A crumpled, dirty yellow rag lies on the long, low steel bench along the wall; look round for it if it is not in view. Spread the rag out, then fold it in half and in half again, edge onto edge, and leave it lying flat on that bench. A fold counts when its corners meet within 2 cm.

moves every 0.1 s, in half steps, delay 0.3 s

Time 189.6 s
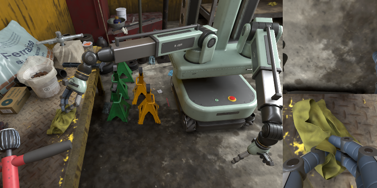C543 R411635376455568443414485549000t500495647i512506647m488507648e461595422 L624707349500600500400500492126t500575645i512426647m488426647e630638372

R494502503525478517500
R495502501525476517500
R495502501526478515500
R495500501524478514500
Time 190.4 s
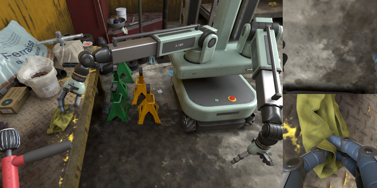C543 R408637377454575453412457519000t500495647i512506647m488507648e459593417 L624707349500600500400500492126t500575645i512426647m488426647e630638372

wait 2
R502496501491514495500
R502494501482528487500
R502492504468546479500
R502490504459560471500
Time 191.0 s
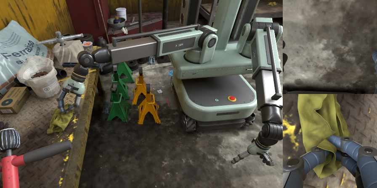C543 R408637377454576454412456516000t500495647i512506647m488507648e459592417 L624707349500600500400500492126t500575645i512426647m488426647e630638372

R503488506452570467500
R504488505448574465500
R501488505447574467500
R500490504446570469500
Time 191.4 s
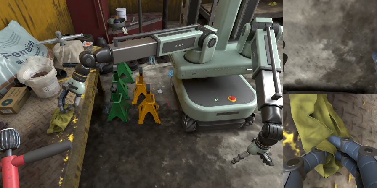C543 R408636378451573453414469541000t500495647i512506647m488507648e461593417 L624707349500600500400500492126t500575645i512426647m488426647e630638372

R499492506445568470500
R499492506444566469500
R496492507444566469500
R491494507442566468500
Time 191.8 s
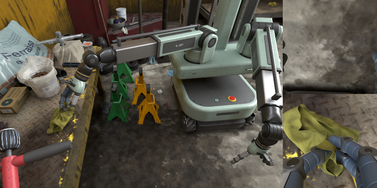C543 R408634379445569453437502577000t500495647i512506647m488507648e464593418 L624707349500600500400500492126t500575645i512426647m488426647e630638372

R489496507442566468500
R487496506444562469500
R490496506459544479500
hold
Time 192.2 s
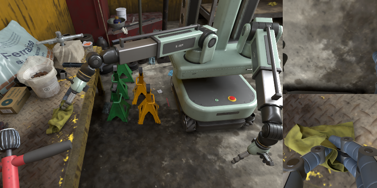C543 R407633380439565454473538588000t500495647i512506647m488507648e467595419 L624707349500600500400500492126t500575645i512426647m488426647e630638372

R497496501
R500496500
hold
R500496500500500500500
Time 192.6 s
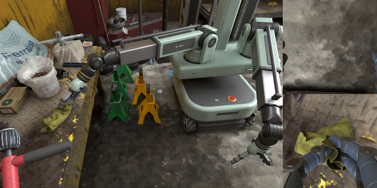C543 R405633381435562455504561579000t500495647i512506647m488507648e467597419 L624707349500600500400500492126t500575645i512426647m488426647e630638372

hold
R493498500
R487498502502500501500
R485498503
R485498503
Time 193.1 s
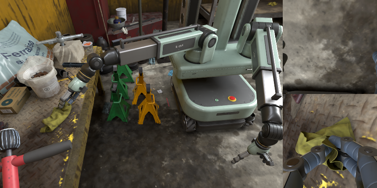C543 R405633381435562455505562578000t500495647i512506647m488507648e467596419 L624707349500600500400500492126t500575645i512426647m488426647e630638372

R486498501502500501500
R486498501
R484498500503500502500
R487498502
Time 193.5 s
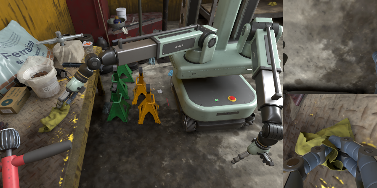C543 R402633381435562456505561579000t500495647i512506647m488507648e465596419 L624707349500600500400500492126t500575645i512426647m488426647e630638372

R493498500
hold
hold
hold
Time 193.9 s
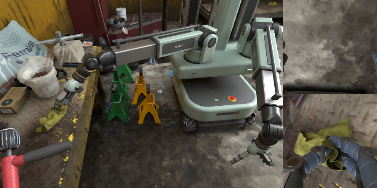C543 R400633381435562457504560580000t500495647i512506647m488507648e463597419 L624707349500600500400500492126t500575645i512426647m488426647e630638372

R501498498505488507500
R504498498512476516500
R505498496516466521500
R506498497517462522500
R505498496517462522500
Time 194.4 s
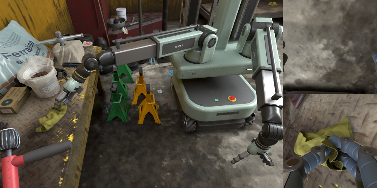C543 R400633381435562456502560580000t500495647i512506647m488507648e462597419 L624707349500600500400500492126t500575645i512426647m488426647e630638372

R505500496519462523500
R505500496519462523500
R507500495519462523500
R506498494517462522500
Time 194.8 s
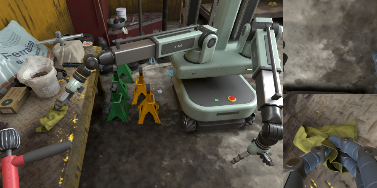C543 R401633380437559449479551584000t500495647i512506647m488507648e462598422 L624707349500600500400500492126t500575645i512426647m488426647e630638372

R506498494517462522500
R505496496519462523500
R505496496519462523500
R506498494519462523500
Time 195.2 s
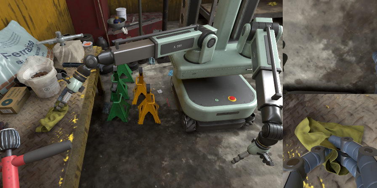C543 R402634379442557442455537581000t500495647i512506647m488507648e460600425 L624707349500600500400500492126t500575645i512426647m488426647e630638372

R506498494519462523500
R506498494519462523500
R504496493517464522500
R503496495513476514500
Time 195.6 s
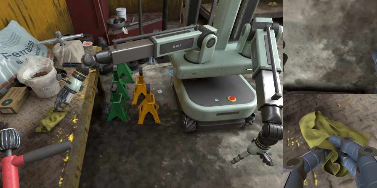C543 R402634378448556436434522572000t500495647i512506647m488507648e458600427 L624707349500600500400500492126t500575645i512426647m488426647e630638372

hold
hold
hold
hold
